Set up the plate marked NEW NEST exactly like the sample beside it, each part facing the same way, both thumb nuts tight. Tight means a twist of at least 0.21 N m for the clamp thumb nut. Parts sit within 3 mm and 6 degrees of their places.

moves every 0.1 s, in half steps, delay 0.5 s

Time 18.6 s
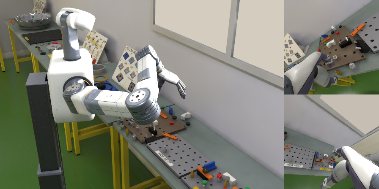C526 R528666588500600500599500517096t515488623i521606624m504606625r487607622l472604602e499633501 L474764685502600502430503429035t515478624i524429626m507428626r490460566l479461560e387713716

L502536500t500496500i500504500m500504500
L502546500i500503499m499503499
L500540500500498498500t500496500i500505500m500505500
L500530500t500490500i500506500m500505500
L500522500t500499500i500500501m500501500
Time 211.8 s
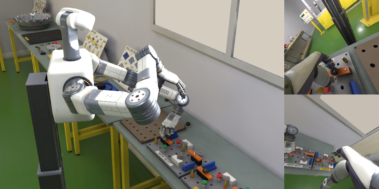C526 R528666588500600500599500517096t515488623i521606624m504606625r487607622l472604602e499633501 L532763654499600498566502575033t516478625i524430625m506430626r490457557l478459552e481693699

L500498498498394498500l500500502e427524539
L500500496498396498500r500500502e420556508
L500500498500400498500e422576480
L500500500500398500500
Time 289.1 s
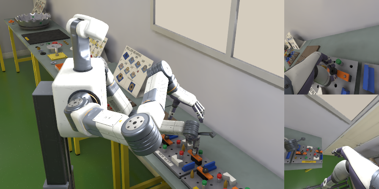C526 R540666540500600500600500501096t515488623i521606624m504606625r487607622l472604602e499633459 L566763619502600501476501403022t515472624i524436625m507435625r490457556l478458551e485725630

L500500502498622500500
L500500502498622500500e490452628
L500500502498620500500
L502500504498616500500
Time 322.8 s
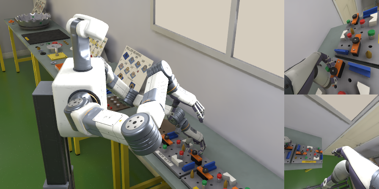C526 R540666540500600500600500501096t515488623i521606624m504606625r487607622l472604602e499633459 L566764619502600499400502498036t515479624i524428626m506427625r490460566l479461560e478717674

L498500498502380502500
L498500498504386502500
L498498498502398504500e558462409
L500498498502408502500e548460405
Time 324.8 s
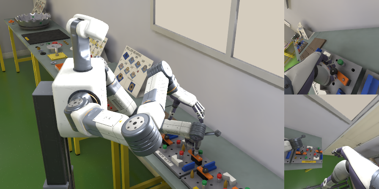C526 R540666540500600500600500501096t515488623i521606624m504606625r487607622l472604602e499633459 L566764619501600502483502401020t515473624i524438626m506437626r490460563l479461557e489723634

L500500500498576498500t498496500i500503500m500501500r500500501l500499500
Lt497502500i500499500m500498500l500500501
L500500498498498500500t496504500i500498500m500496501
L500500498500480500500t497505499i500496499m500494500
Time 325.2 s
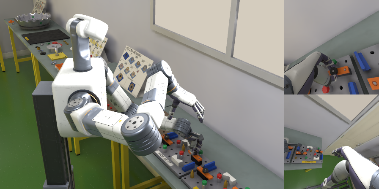C526 R540666540500600500600500501096t515488623i521606624m504606625r487607622l472604602e499633459 L566764619501600502419502442020t518473624i524438626m506439625r490460560l479460554e480724656

L500500498500448500500t498507499i500490499m500490500r500500502l501501502
L500500500500418500500t498503500i500492499l501501504
L500500500500396500500i500496500m500496500r500500502l500501504
L500498500502398500500t499498500r500500502l500500502e538502393
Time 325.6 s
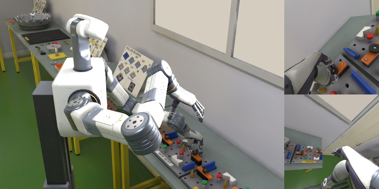C526 R540666540500600500600500501096t515488623i521606624m504606625r487607622l472604602e499633459 L566764619502600500405502470024t518475625i524435626m506437625r490460561l478460554e477722665

L500498498502432500500i500501500r500500502l500500502
L500498498502472500500r500500502
L500500502r500500502
hold
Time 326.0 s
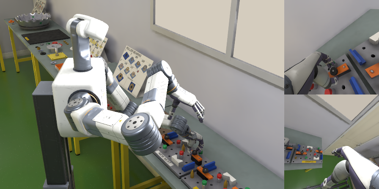C526 R540666540500600500600500501096t515488623i521606624m504606625r487607622l472604602e499633459 L566764619501600500428501431038t516480624i524426625m506427625r490460563l479461558e480726650

hold
hold
hold
hold
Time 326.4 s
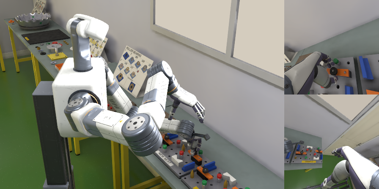C526 R540666539500600500600500501096t515488623i521606624m504606625r487607622l472604602e499633459 L566764619501600501451502413036t515479624i524427625m506428625r490460565l479461560e483725642

L500500500t500496500i500505500m500504500
L500500498
Lt500496500i500505500m500504500
Lt500497500i500505500m500504500
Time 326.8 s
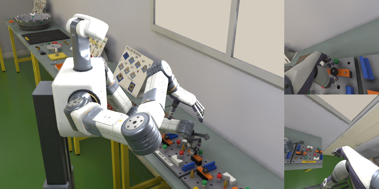C526 R540666540500600500600500501096t515488623i521606624m504606625r487607622l472604602e499633459 L566764619501600501450502413036t515479624i524428625m506428625r490460566l479461560e484725642

Lt500497500i500505500m500504500
Lt500497500i500505500m500504500
Lt500501500i500501500m500504500
L500500500500502500500t500494499i499503499m500502499
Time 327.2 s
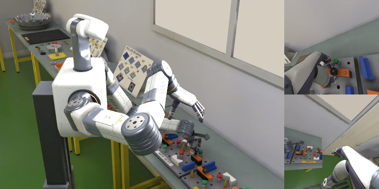C526 R540666540500600500600500501096t515488623i521606624m504606625r487607622l472604602e499633459 L566764619501600501450502413028t515475624i524432625m506432625r490460566l479461560e484725642

L500500500500516500500t501481495i498509497m500507497r500499498l500500498
L498502498500530500500t503469489i498515495m500512494r500500497l501500497
L498500500500540500500t503468487i498517494m500514494
L500500500500540500500t502468487i497518494m500515494r500500497l501499497
L502500500500542500500t500469487i497519493r500500497
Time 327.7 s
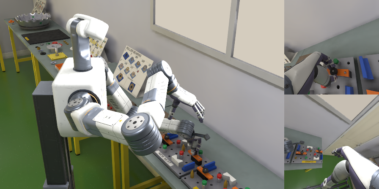C526 R540666540500600500600500501096t515488623i521606624m504606625r487607622l472604602e499633459 L566764619501600501450502413023t515474624i524436626m506436625r490460566l479461560e484725642

L502500500500542500500l500500498
L500500500500542500500t497468487r500500497l500500498
L500500500498538500500e491492546
L500500500498526500500t495469487i496517494r499499497l500499498
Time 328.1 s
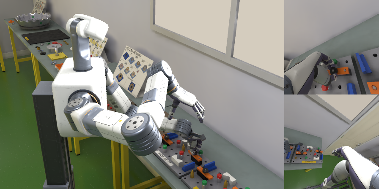C526 R540666540500600500600500501096t515488623i521606624m504606625r487607622l472604602e499633459 L566764619501600501433502426019t519470624i524436626m506437625r491460563l479461557e481725648

hold
L500500498500504500500t493469487l500499498
hold
Lt492469487r500499499l500499499
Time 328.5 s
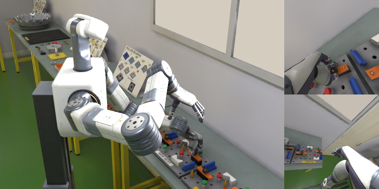C526 R540666540500600500600500501096t515488623i521606624m504606625r487607622l472604602e499633459 L566764619502600501416502446017t522470624i525438625m506438625r491460559l479460554e478725656

hold
Lt491469487r500498499
hold
Lt490469487
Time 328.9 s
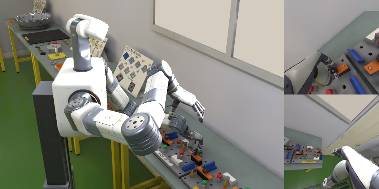C526 R540666540500600500600500501096t515488623i521606624m504606625r487607622l472604602e499633459 L566764619502600501413502451018t522470624i524437626m506438625r490459557l478459552e478724658

L500500500500510500500
L500500500500524500500t489469487i498517494
L500502500500536500500
L500500500500540500500
L500500500498534500500
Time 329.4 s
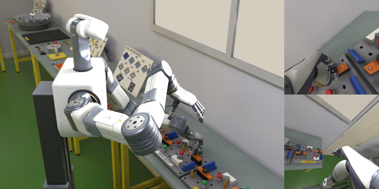C526 R540666540500600500600500501096t515488623i521606624m504606625r487607622l472604602e499633459 L566764619502600501413502450018t521470624i524437626m506437625r490457556l478458551e478724658

hold
L502500498500508500500
hold
hold
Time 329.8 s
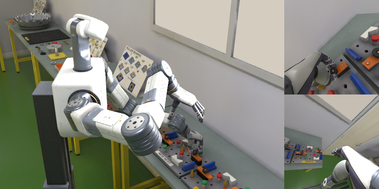C526 R540666540500600500600500501096t515488623i521606624m504606625r487607622l472604602e499633459 L566764619502600501406502467018t515471624i525437626m506437625r490457556l478458551e477723663

hold
Lt498476491i497513496m500510496
Lt498492498i499504499m500503499
Lt500501500i500499500m500499500
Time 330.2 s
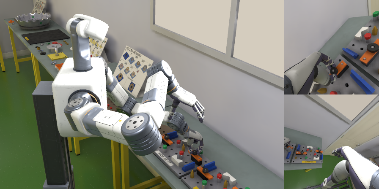C526 R540666540500600500600500501096t515488623i521606624m504606625r487607622l472604602e499633459 L566764619502600501403502475018t515471624i525437626m506438625r490457556l478458551e477722665

Lt500503500i500497500m500497500
Lt499504500i500495500m500495500
L500500500500502500500t499508500i499490500m500490500r500500503l501502502
Lt500506500i499493500m501490500r500501504l500501503
Lt500503500m500495500r500502507l501502506
Li499500499m501500500
Lm500502500r500500503l500500503
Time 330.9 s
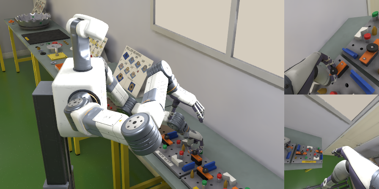C526 R540666540500600500600500501096t515488623i521606624m504606625r487607622l472604602e499633459 L566764619502600501403502475024t515474625i525435626m506435625r490457556l478458551e477722665

Lr500500502l500500502
L502500502r500500502l500500502
hold
Lr500501501
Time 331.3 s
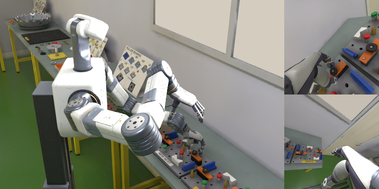C526 R540666540500600500600500501096t515488623i521606624m504606625r487607622l472604602e499633459 L566763619502600500403502476039t515480625i524427626m506426625r490459562l479460556e477722666

hold
hold
L500484500
L498462500t500506500i500494500m500494500
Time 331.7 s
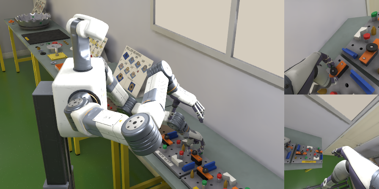C526 R540666540500600500600500501096t515488623i521606624m504606625r487607622l472604602e499633459 L566764619502600501403502476037t515480625i524427625m506427625r490459565l478461559e477722666

L498432500t500511500i500488500m500488500
L496410498e526480513
L494396496
L488394492
L472404483
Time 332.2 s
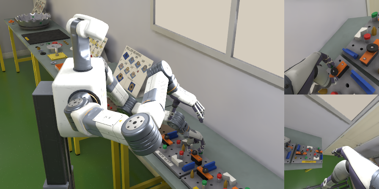C526 R540666540500600500600500501096t515488623i521606624m504606625r487607622l472604602e499633459 L566760619502600501403502476040t515481625i524426625m506426625r490460566l479461559e477721666

L458420475
L451448471500500502500
L455472473
L470492481
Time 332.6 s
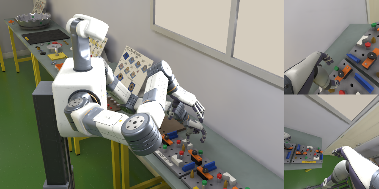C526 R540666540500600500600500501096t515488623i521606624m504606625r487607622l472604602e499633459 L565742618502600500403502476060t515490625i524416625m506416625r490460566l479461559e482718668

L488498492
hold
hold
hold
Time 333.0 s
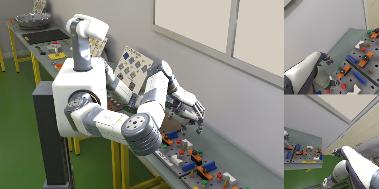C526 R540666540500600500600500501096t515488623i521606624m504606625r487607622l472604602e499633459 L557731613502600500403502476060t515490625i524416625m506416625r490460566l479461559e484718666

hold
hold
hold
hold
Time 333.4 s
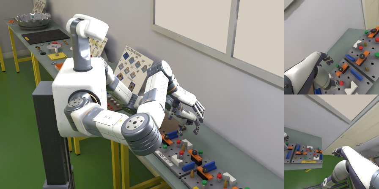C526 R540666540500600500600500501096t515488623i521606624m504606625r487607622l472604602e499633459 L555731612502600500403502476060t515490625i524416625m506416625r490460566l479461559e484718666

hold
hold
hold
hold
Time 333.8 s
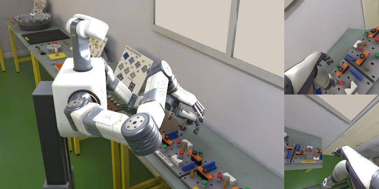C526 R540666540500600500600500501096t515488623i521606624m504606625r487607622l472604602e499633459 L555730612502600500403502476060t515490625i524416625m506416625r490460566l479461559e484718666

hold
hold
hold
hold
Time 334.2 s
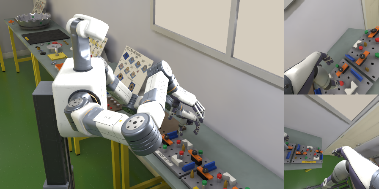C526 R540666540500600500600500501096t515488623i521606624m504606625r487607622l472604602e499633459 L555731612502600500403502476060t515490625i524416625m506416625r490460566l479461559e484718666

done
